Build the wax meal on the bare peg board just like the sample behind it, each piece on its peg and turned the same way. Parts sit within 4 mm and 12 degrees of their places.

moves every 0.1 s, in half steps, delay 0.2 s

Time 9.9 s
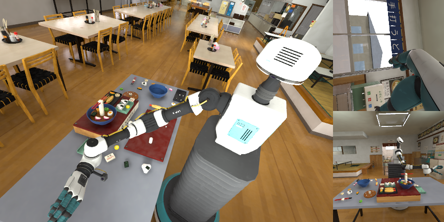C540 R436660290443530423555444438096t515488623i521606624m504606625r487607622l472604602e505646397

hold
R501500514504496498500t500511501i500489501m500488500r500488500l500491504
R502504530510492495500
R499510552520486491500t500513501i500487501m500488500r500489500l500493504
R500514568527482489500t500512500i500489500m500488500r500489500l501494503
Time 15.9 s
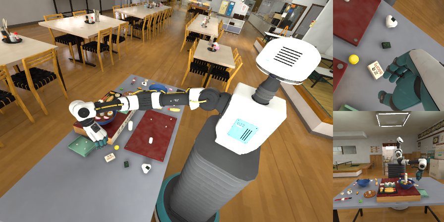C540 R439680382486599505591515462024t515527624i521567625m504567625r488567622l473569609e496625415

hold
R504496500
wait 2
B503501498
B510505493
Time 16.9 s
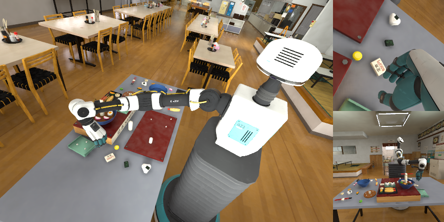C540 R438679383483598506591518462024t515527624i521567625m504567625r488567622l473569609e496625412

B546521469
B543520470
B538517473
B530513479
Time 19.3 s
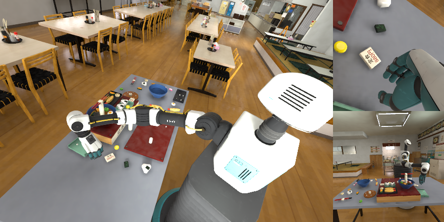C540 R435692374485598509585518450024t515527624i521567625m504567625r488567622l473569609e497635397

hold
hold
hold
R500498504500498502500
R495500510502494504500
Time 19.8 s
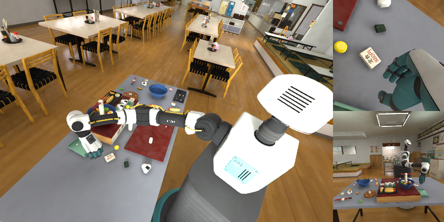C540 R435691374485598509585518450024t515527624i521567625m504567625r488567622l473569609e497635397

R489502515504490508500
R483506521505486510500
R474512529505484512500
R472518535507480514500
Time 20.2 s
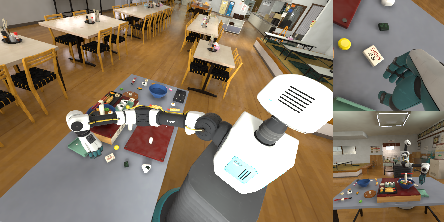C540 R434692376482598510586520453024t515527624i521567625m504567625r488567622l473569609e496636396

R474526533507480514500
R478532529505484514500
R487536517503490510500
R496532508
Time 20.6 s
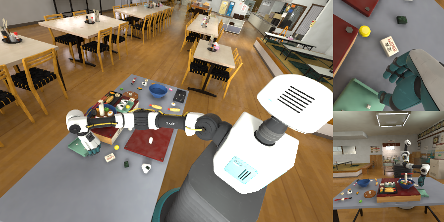C540 R427696382472595511589530465024t515527624i521567625m504567625r488567622l473569609e496639392

R502524500
R504512500
hold
hold
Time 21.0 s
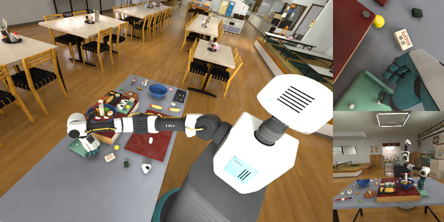C540 R424703384468594511589534470024t515527624i521567625m504567625r488567622l473569609e495642388

R506496500
Rt500504500i500496500m500495500r500495500l500495500
hold
Rt500504500i500495500m500494500r500495500l500495500
Rt500504500i500495500m500494500r500494500l500494500
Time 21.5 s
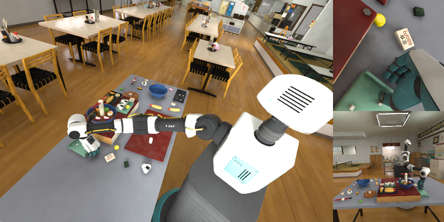C540 R425704384468594511589534470023t515528624i521566625m504566626r488566622l473569610e495642387

Ri500495500m500495500r500495500l500494500
Rt500503500i500495500m500494500r500494500l500494500
Rt500504500i500495500m500494500r500494500l500494500
Rt500504500i500495500m500494500r500494500l500494500
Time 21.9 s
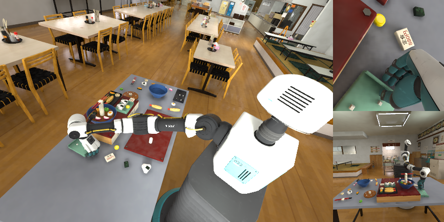C540 R425704384468594511589534470011t515533624i521560625m504558626r488559622l472561610e495642387

Rt500504500i500495500r500495500
Rt500501500i500496500m500498499r500496500l500496500
R504496500t501515495i499493497m500495497r500496500l500496500
Rt503530486i499485493m501491495
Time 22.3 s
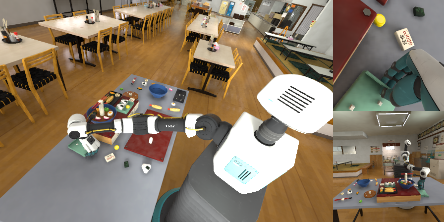C540 R425704384468594511589534470004t515535625i521555626m504553626r488552622l472554610e495642387

Rt506540478i498480489m501489494
Rm501489494r501493497
Rt505538479i497479490m501488494l500499500
Ri497479489r502493496
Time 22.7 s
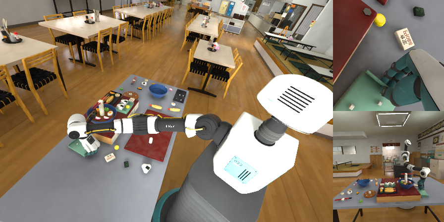C540 R424704384468594511589534470000t516538624i522553625m504552625r487550622l472550610e495642387

Rm500488494
Rt503538479r501495497
Rm497487493r500497499
hold
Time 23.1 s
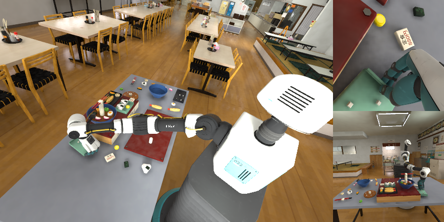C540 R425704384468594511589534470000t517538624i521553625m507552626r488547621l472549610e495642387

hold
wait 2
R506494498i499478489r501496498
hold
hold
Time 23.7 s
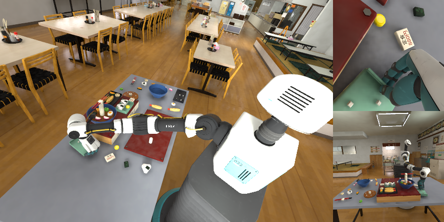C540 R425704384468594511589534470000t517538624i520553625m507552626r488547621l472549610e495642387

hold
R504484498
R506472492
R513462475500506500500
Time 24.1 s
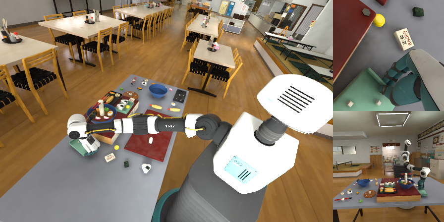C540 R425704384468594511589534470000t517538624i520554625m507552626r488547621l472549610e495642387

R520462453500512500500
R530466427500518500500
R537472412498524500500t502537479i499477488m498487492
R545482404498526498500
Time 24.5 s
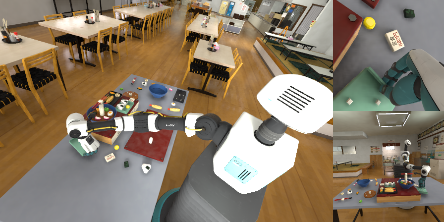C540 R427698378469594512587534465000t517539624i520554625m507551626r488546621l472549610e497641392

R549486404498528498500
R557492407498528498500t501537479i498478489m497485491
R561492413496528498500
R568496417496528498500
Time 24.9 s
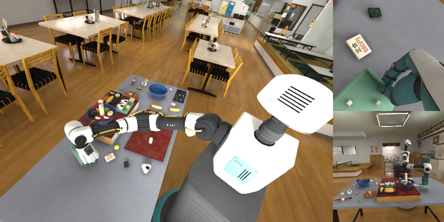C540 R434695361472595517581532451000t518538624i521553625m509552626r488546621l472549610e498643393

R574496422496530500500m501491495
R580500428498530500500
R584500432498530498500
R587502438498528498500
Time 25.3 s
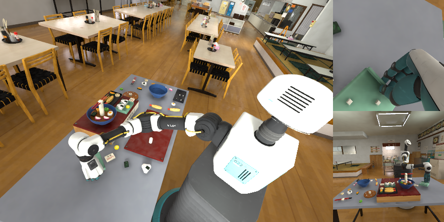C540 R447695344477595520570531436000t517538624i522554626m503550624r488545621l472549610e501645396

R589502445496528498500
R591502453496526500500
R588502461498524500500
R578502470498520500500
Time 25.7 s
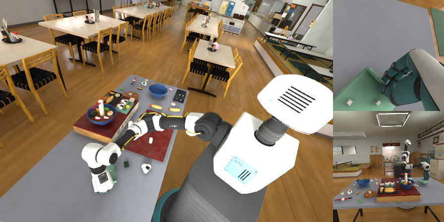C540 R466696330483596523555528421000t517538624i522554626m505550625r488546621l472549610e506648401

R567502475498518498500t500537479i497477488m500490495r501498499
R551502483498514498500
R537500488500510498500
R520498493m502492496r500498499
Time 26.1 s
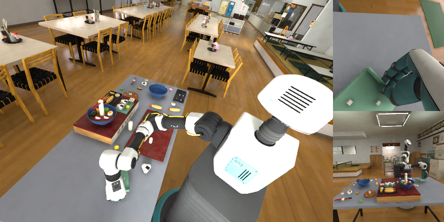C540 R481697325487596523544527414000t517538624i522554626m503550625r488546621l472549610e511652403

hold
hold
hold
hold
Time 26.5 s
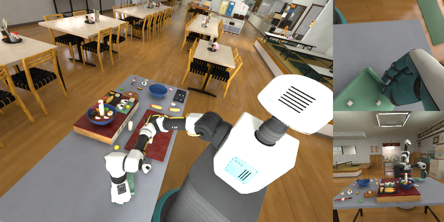C540 R485698323488596524541527413000t517538624i522554626m503550625r488546621l472549610e512654403

hold
R500498500
R498498500t499537479m501491495
hold
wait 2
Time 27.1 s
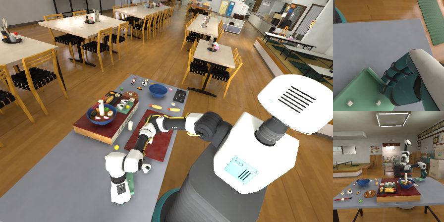C540 R484698324488596524541527413000t517538624i522554626m503550625r488546621l472549610e512654403

R502492500500500502500
R502482500e500484504
R502468498e504480498
R502454498e508472494
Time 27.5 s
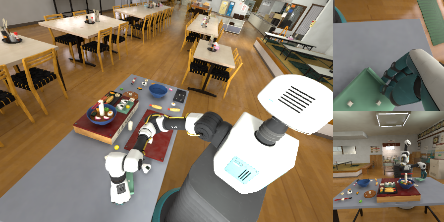C540 R484697324487596524541527413000t517538624i522554626m502550625r488546621l472549610e512653403

R504446500e504462496
R502440500e502456498
R502448498e506464496
R502456498t498537479i497476487e510470493
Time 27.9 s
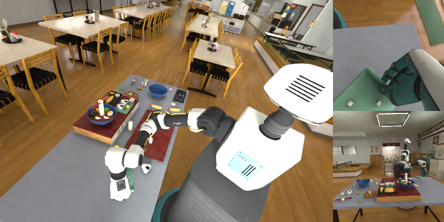C540 R484688324487596523541527413000t517538624i522554626m502550625r488546621l472549610e512647403

R502458498e510470493
R502454498e508466494
R502456500e508466494
R502454500e506462496
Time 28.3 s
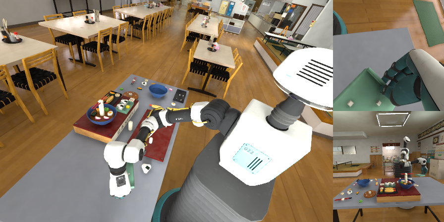C540 R484678324487596523541526413000t516538624i521554625m502550625r488547621l472549610e514640401

R502454500e506462496
R502454498e506460496
R502454498e506460496
R502452498e504458496
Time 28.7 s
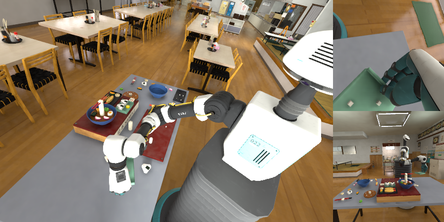C540 R484670324487596523541527413000t516538624i521554625m502550625r488547621l472549610e516632400

R502456498e504460496
R502462498502500500500e508464494
R502476498e508474494
hold
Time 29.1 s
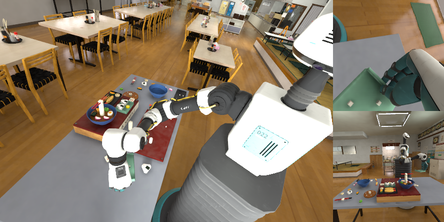C540 R484661324487596523541527413000t516538624i521554625m502550625r488547621l472549610e517625398

hold
Rt497537479m502490495
hold
hold
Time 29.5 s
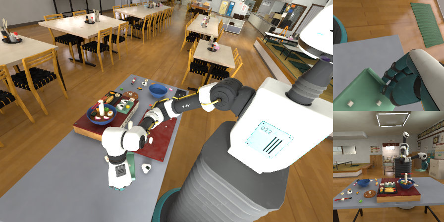C540 R484661324488596524541527413000t516538624i521554625m502550625r488547621l472549610e518624398

R502494498
B498499499
B494497496
B488494492
B482491489
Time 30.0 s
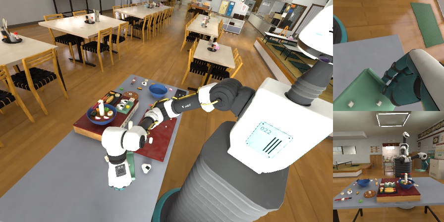C540 R484661324487596524541527413000t515538624i521554625m502550625r488547621l472549610e518624398

Ri498475487m503489494r501498499 B476489485
B470487482
B465484478
B462482476
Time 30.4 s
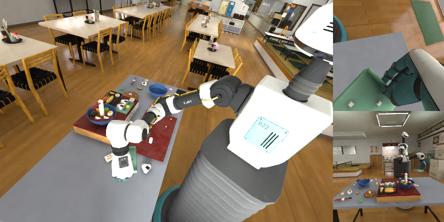C540 R486661337488596525538527411000t515538624i521554625m501550625r488547621l472549610e524624413

B458481474
B455480472
B452479470
B451478469
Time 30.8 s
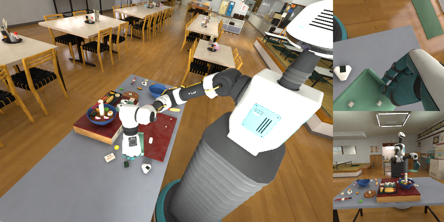C540 R490661359490596525532527409000t515538624i521554625m502550625r488547621l472549610e531624430

Rt497537479i498475486r500499499 B450477469
B450477469
B451478470
B452478470
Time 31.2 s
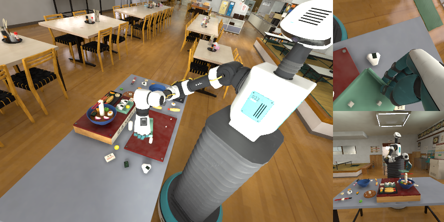C540 R499660390492596526524527407000t515538624i521554625m502550625r488547621l472549610e546624457

B455480472
Ri498476487m504488493 B457481473
B461482476
B466484478
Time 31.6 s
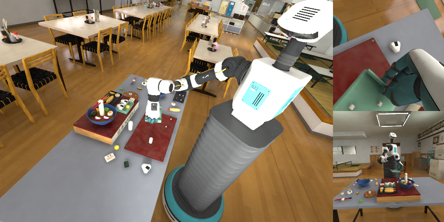C540 R510660420494596526516527405000t515538624i521553625m502550625r488548621l472549610e563624482

B470486481
B475489485
B481491489
B488494492
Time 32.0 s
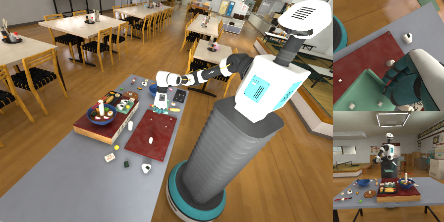C540 R521660444496596527509527404000t514538624i520553625m501550625r488548621l472549610e579624503

B494497496
hold
hold
hold
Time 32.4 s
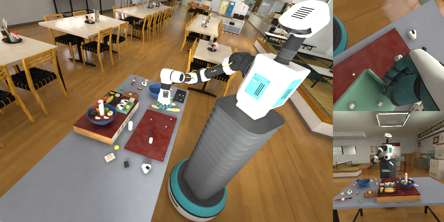C540 R525660450496596527508527404000t514538624i520553625m501550625r488548621l472549610e582625506

hold
R502498498
R504504494500502500500
R509514486500504500500
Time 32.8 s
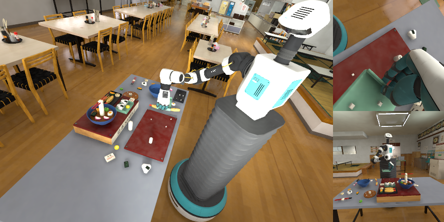C540 R524660449497596527508527404000t514538624i520553625m501550625r488548621l472549610e582624506

R513528479500506500500m504487493r500499500
R516542471500508502500
R518556463498512502500
R522568459498514502500
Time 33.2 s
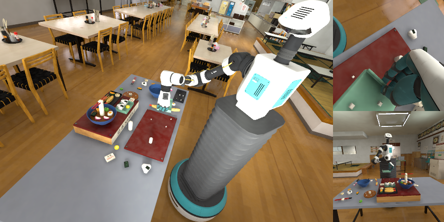C540 R526665447497596526505526404000t514538624i520553625m501550625r488548622l472549610e586631500

R524574457498514502500
R522574459500512502500
R518568467500510502500
R515562473500508502500
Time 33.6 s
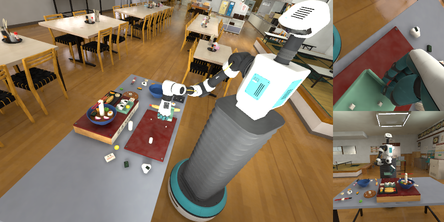C540 R529677440499597525497525403000t514538624i520553625m501550625r487549622l472549610e595641489

R511550483
R507540490500502502500
R502526496
R500516498
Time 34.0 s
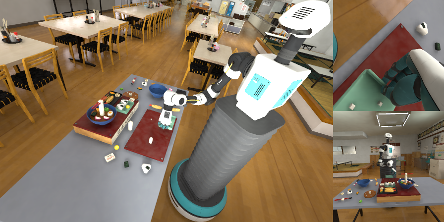C540 R532692434499597524491524403000t514538624i520553625m501550625r487549622l472549610e604647477

R500506498
hold
hold
Rm504486492r500498499
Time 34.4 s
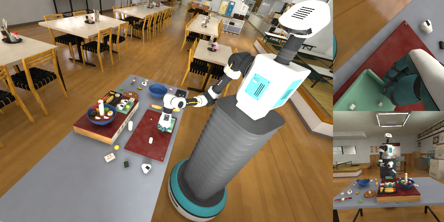C540 R532695434499597524490524403000t514538624i520553625m501550625r487549622l472549610e605647477

R500500498500502500500
R500506498498502500500
R498508500498502500500m503487493
R498508500498502500500
R498508500
R500508498m504486492
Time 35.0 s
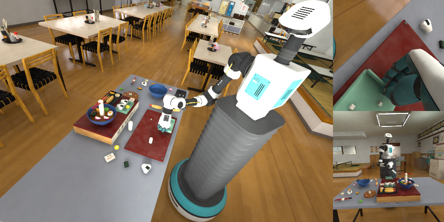C540 R532697434499597523489522403000t514538624i520553625m502551625r487549622l472549610e605647477

R500510498
R500510496
R500508498m503487493
R502506498
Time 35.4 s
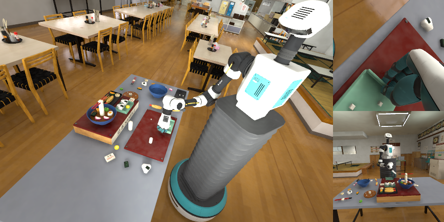C540 R532699434499598522489522403000t514538624i520553625m502551625r487549622l472549610e605647477

R502504500
Rm504485491r501497499
R500496500
hold
